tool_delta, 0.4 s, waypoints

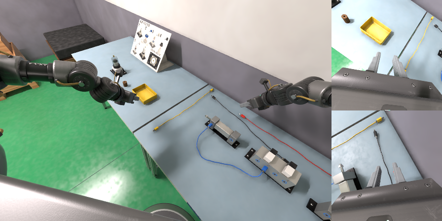R 437 561 525, -24 83 51, 91 -1 42, 32. L -164 494 510, 29 75 59, 90 0 -44, 34. Base. Head 12 50. Camera 671, 0 76 65, 100 0 0

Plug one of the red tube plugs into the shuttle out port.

R457529525516499478500 L500499500 B500500500 E500500
